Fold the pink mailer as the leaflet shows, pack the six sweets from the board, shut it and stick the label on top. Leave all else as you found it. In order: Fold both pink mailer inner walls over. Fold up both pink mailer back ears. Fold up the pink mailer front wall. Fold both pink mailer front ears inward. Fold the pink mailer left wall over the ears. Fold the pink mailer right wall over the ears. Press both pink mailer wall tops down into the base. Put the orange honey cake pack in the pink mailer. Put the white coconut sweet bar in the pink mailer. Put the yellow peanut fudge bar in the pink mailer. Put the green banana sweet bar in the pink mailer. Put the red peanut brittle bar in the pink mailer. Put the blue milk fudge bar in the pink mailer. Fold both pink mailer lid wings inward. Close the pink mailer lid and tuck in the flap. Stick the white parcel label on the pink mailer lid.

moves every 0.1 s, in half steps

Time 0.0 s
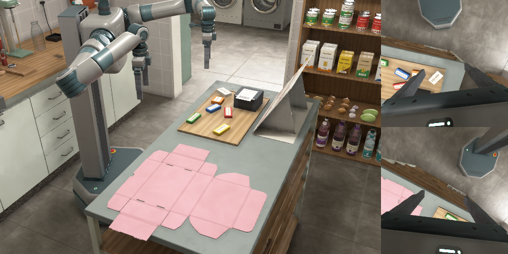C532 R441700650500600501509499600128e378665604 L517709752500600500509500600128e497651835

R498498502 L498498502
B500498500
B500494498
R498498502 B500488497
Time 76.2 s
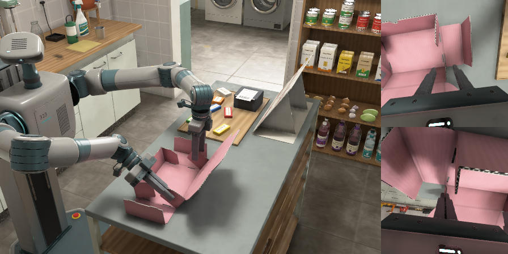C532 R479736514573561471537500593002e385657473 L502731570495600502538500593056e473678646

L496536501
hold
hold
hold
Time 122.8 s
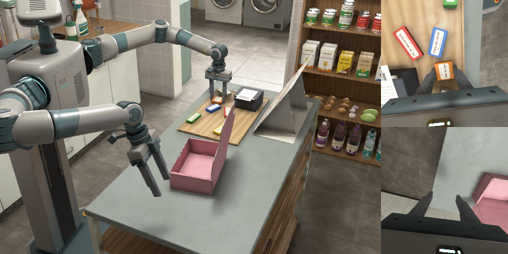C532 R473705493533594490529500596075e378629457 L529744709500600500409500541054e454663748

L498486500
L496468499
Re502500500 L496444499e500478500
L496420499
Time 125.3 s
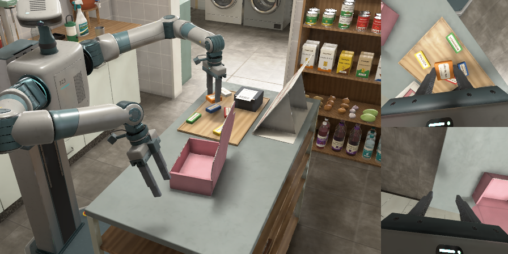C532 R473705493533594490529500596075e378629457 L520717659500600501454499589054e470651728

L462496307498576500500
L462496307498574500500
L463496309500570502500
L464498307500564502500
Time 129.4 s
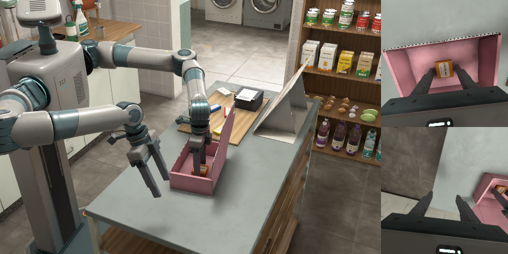C532 R473706492534594490529500596075e378629457 L503742564500600501529499596069e487663647

L498394508
L500382516
L507390543
L514408575
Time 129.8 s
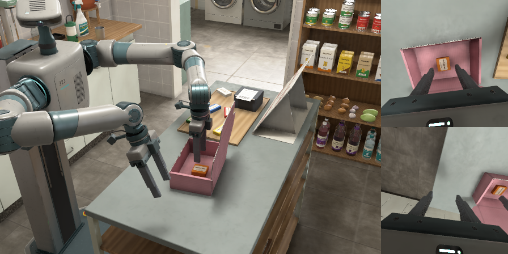C532 R473706492534594490529500596075e378629457 L504725566501600501529499596069e488654650

L521438617500496500500
L527462654500490500500e506474637
L531482679500476500500
L532492692500460502500
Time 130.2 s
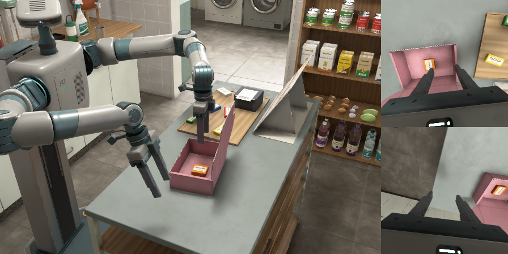C532 R473706492534594490528500596075e378629457 L508717587501600501525499597069e489649670

L536496695500440502500
L538498693500424502500
L541498692500412500500
L540498694502406500500e455504646
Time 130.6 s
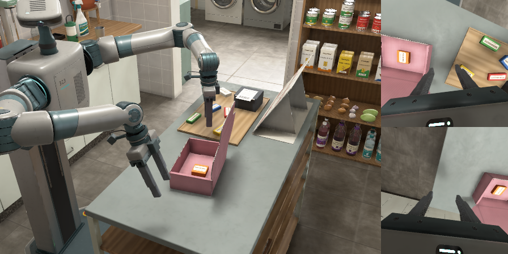C532 R473706492534594490529500596075e378629457 L514717617500600500488500599069e485650697

L538498695502402500500e445504643
L537498697502400500500e439502636
L537496697500400500500e434504627
R498498502 L540494696500400500500
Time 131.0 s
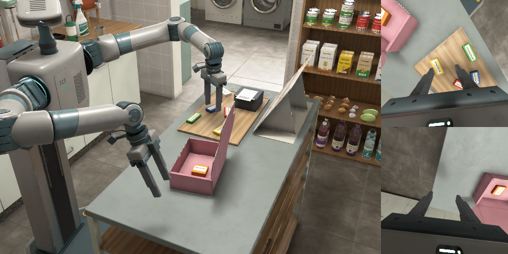C532 R473706492534594490529500596075e378629457 L520717647500600500439500579069e475650720

L538492693500400500500
L538494693502400500500
L536494693502400500500
L537494691502400500500e441506569
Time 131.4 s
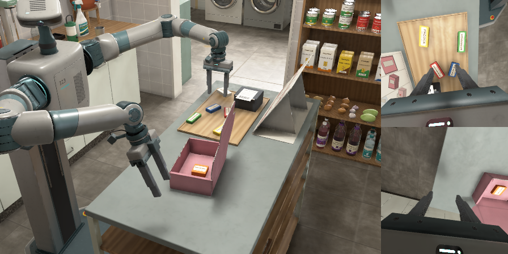C532 R473705493534594490529500596075e378629457 L527716677500600500407500536069e464652736

L536496693502402498500e448504558
L538496693502402498500
L537500689502404498500
L536506678500410498500
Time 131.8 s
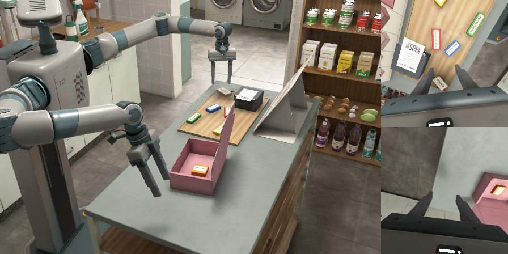C532 R473705493534594490529500596075e378629457 L533716708499600500401499483069e456653745

L530518650500422498500
L522528620502440498500
L513534579502460498500
L506532544502478498500
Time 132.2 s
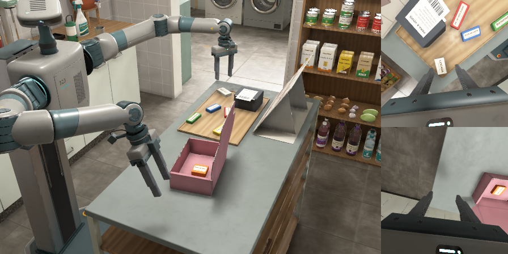C532 R473705493534594490529500596075e378629457 L537719728499600499413499450069e454655747

L499522520
L498512508
L498502502
hold
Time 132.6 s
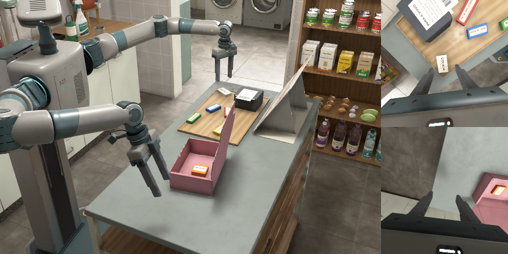C532 R473705493533594490529500596075e378629457 L537723732500600500417500444069e453656748

hold
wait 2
L497496497
L497496495
hold
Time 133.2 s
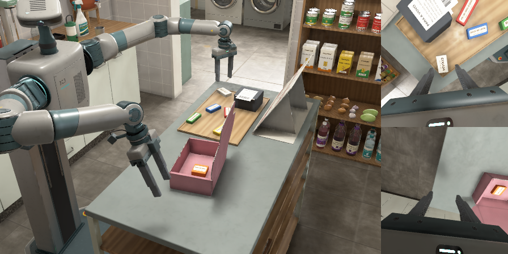C532 R473705493533594490529500596075e378629457 L537723731500600500417500444069e453656748

L497496495
hold
hold
hold
L501500504
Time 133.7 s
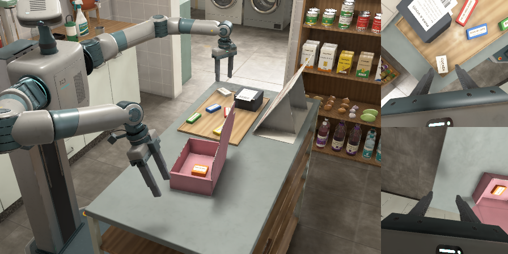C532 R473705493533594490529500596075e378629457 L537723731500600500417500445069e453656748

L504502509
L508504512500502500500
L508502512
L506500510
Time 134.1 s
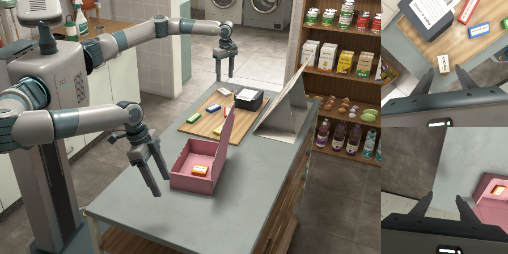C532 R473705493533594490529500596075e378629457 L539724733500600500416500445069e454656747

hold
L498498502
hold
hold
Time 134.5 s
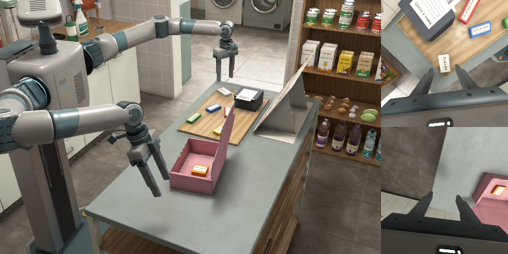C532 R473705493533594490529500596075e378629457 L539724733500600500416500445069e454656747

hold
L500510500
L500526502500502500500
L500550500
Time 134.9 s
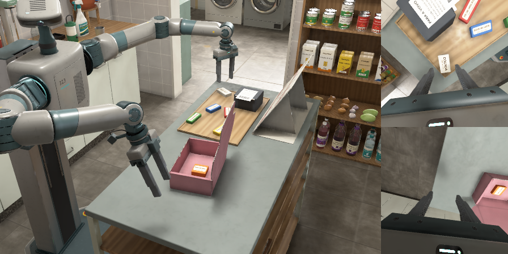C532 R473705493533594490529500596075e378629457 L539726734500600500416500446069e455657747

L500568500e510514490
L498578500e510518492
L500580502
L498568500
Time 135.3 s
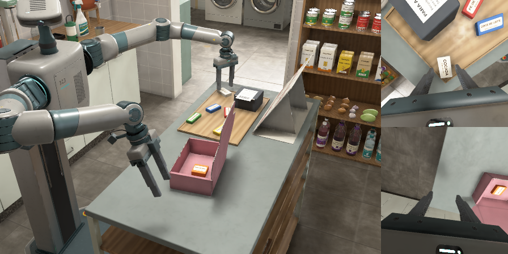C532 R473705493533594490529500596075e378629457 L540739734499600500416499446069e456660746

L498554500
L498534500
L496518499
hold
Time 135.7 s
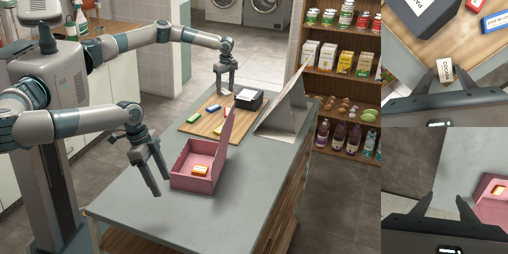C532 R473705493533594490529500596075e378629457 L540745734500600500416500446069e456662745

L496502499
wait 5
L498500502
hold
hold
hold
L498500502500500500468
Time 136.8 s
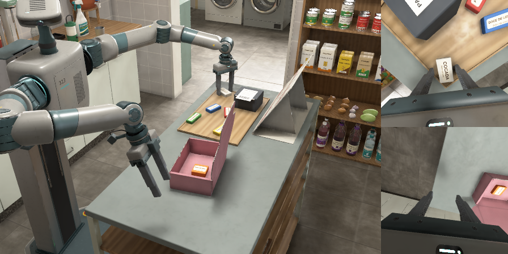C532 R473705493534594490529500596075e378629457 L539745734500600500416500446069e456662746

hold
hold
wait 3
L498494500
L498488500500500500490
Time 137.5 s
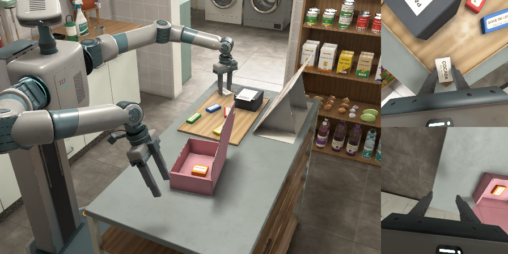C532 R473705493533594490529500596075e378629457 L539745734500600500416500446044e456662746

L496470499
L498446500
L498420500
L497398497
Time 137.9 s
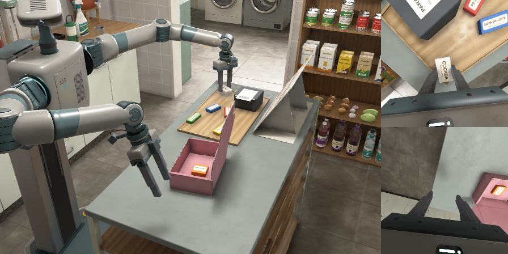C532 R473705493533594490529500596075e378629457 L539739734500600500416500446044e455661746

L496392499
L496396499
L496418499
L496450499
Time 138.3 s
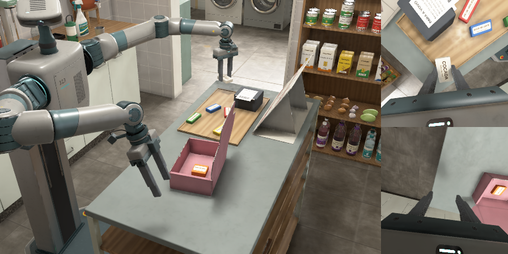C532 R473705493533594490529500596075e378629457 L539723734500600500416500446044e454656747

L496476499
hold
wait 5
L498494498
hold
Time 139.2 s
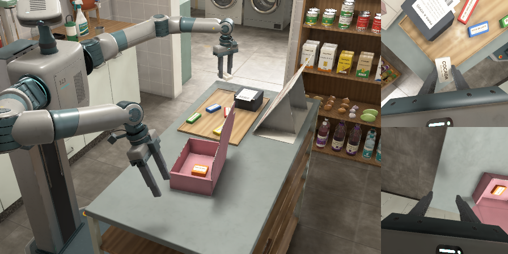C532 R473705493533594490529500596075e378629457 L539721734500600500416500446044e454655747

hold
L496496499
hold
hold
hold
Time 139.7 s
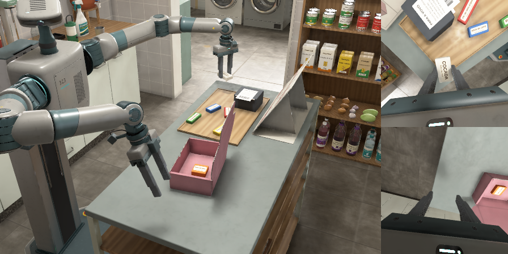C532 R473705493533594490529500596075e378629457 L539720734500600500416500446044e454655747

L494492488500506500500
L492486474500512500500
L488480444500528500500
L481480412500544500500
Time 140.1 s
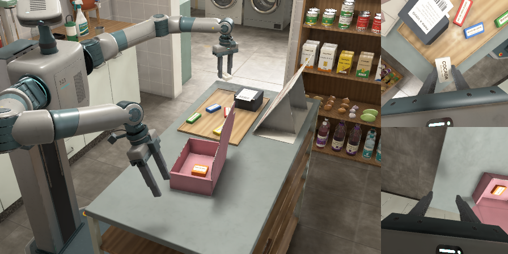C532 R473705493533594490529500596075e378629457 L538719730500600500412500453044e454655747

L473484375500566500500e518488484
L465488346500582500500
L461492327500592502500
L457494320498596502500
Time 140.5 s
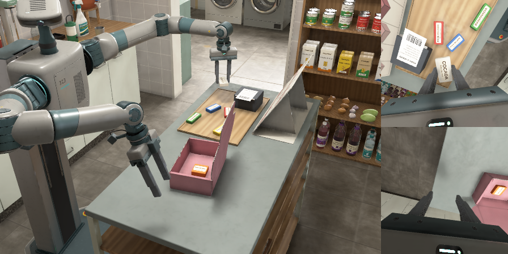C532 R473705493533594490529500596075e378629457 L534717706500600501400500494044e456653745

L456498316498598502500
L454500315498600502500e550490444
L456500314500600502500
L458498312500602502500
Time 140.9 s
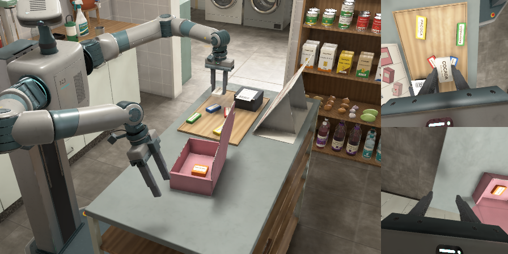C532 R473705493533594490529500596075e378629457 L527718678500600501412499547044e463652737

L461496311500600500500
L460496313498600500500
L458496312498600500500e566488388
L456494314498600502500
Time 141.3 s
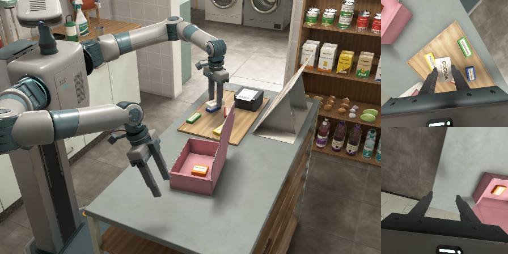C532 R473706493533594490529500596075e378629457 L522718648500600501449499586044e474651722

L456492312500596502500
L456494312500592502500
L457498310498584500500
L456500312498576500500e544498344
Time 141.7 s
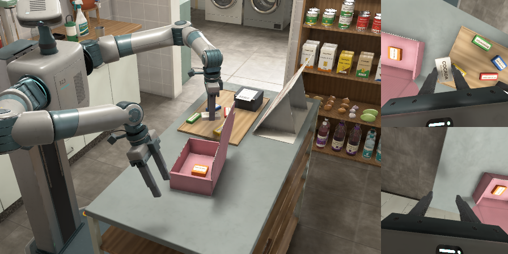C532 R473706492533594490529500596075e378629457 L515717618499600501496499600044e484649700

L458500316498564500500
L459500320498554500500
L458500322498540500500
L460502325498526500500
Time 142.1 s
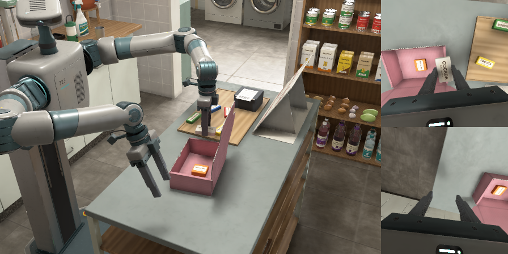C532 R473706492533594490529500596075e378629457 L509717590499600501525499597044e488649675

L462510340498514498500
L468524361
L474548396
L479570430
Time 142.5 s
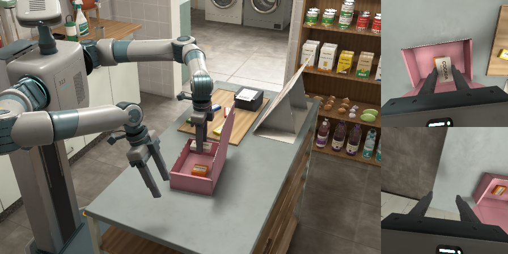C532 R472706492534594490529500596075e378629457 L505722568500600501529499596044e488651653

L486586462498500500500
L493588484e498548473
L497578495
L500562502
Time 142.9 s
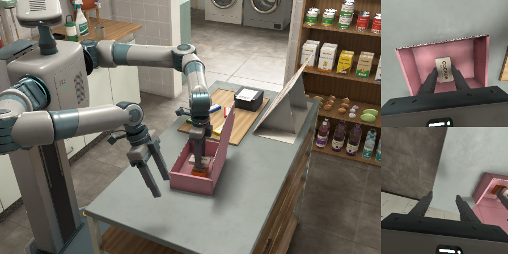C532 R473706492533594490529500596075e378629457 L504736564500600501529499596044e487659648

L497544503
L497528503
hold
hold
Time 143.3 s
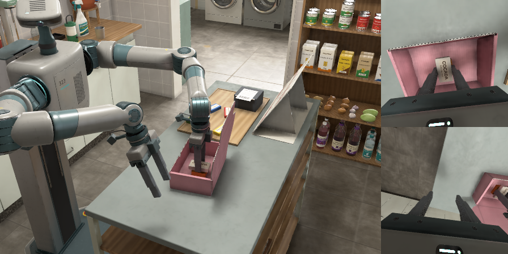C532 R473706492534594490529500596075e378629457 L503740564500600500529500596044e487662648

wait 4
L499498506
L501498506
hold
hold
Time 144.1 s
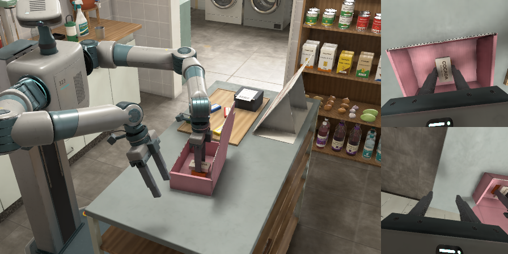C532 R473706492534594490529500596075e378629457 L504741565500600500529500596044e488662648

L499498504
hold
hold
L497498503500500500515
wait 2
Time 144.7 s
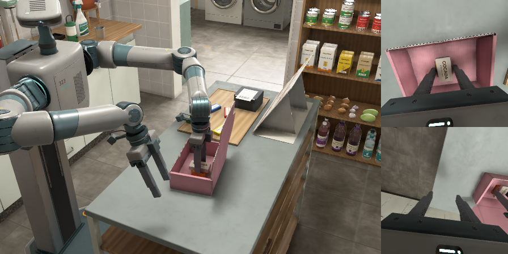C532 R473706492534594490529500596075e378629457 L504741565500600500529500596059e488662648

hold
L500492502
L498480502
L500458502
L500434502
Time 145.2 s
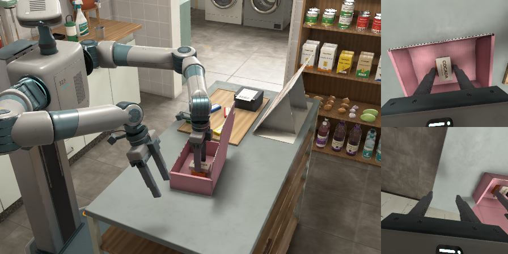C532 R473706492534594490529500596075e378629457 L504738565500600501529499596059e488661648

L502412509
L505398522
L510400547
L513416579500498500500
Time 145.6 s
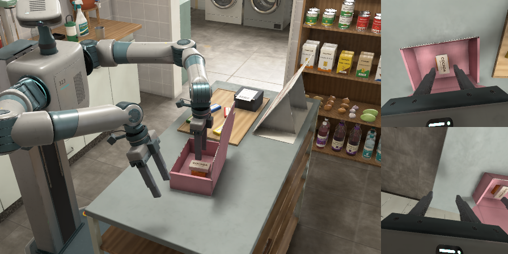C532 R473706492534594490529500596075e378629457 L504724567500600500529500596059e488653651

L519440617500492500500
L525466651500482500500
L531484679500464500500
L536494693500446502500e488496670
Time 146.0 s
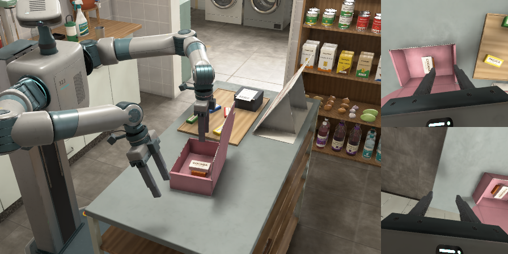C532 R473706492534594490528500596075e378629457 L508717587501600500521500598059e489649671

L537498699500428502500
L535500697502414502500
L540502687502404502500
L549502671502402500500
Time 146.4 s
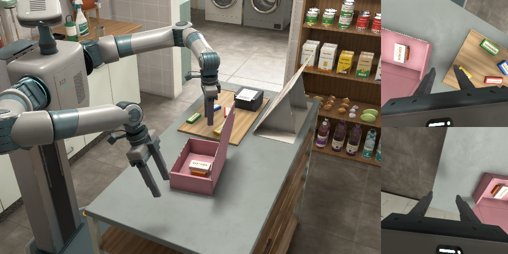C532 R473706492534594490529500596075e378629457 L514717618500600500479500598059e484649698

L560510641502406500500
L567526603502418500500e483512547
L561546565500434500500
L550564532500454500500
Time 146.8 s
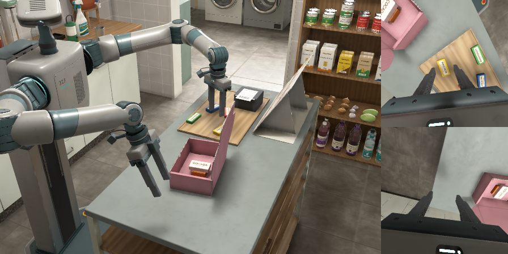C532 R473705493534594490529500596075e378629457 L524720637499600500437500578059e480651710

L535568510500472498500
L518562500
L507544497
hold
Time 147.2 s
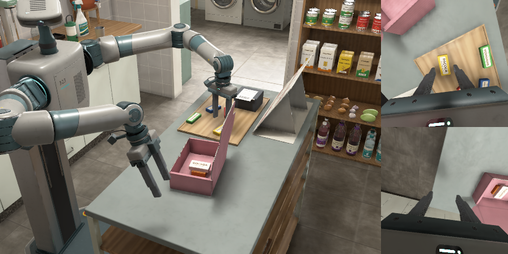C532 R473706492533594490529500596075e378629457 L529731638500600500428500569059e481656709

hold
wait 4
L498500500
hold
hold
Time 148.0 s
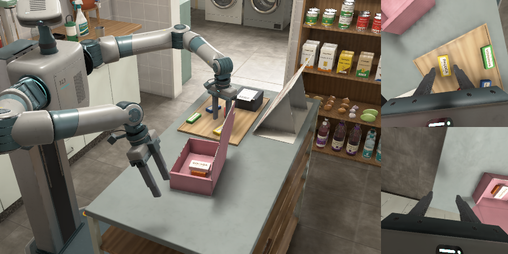C532 R473706492533594490529500596075e378629457 L529732638500600500428500569059e481656709

L500506498500496500505
L502518498500490502500
L502540498
L500558500
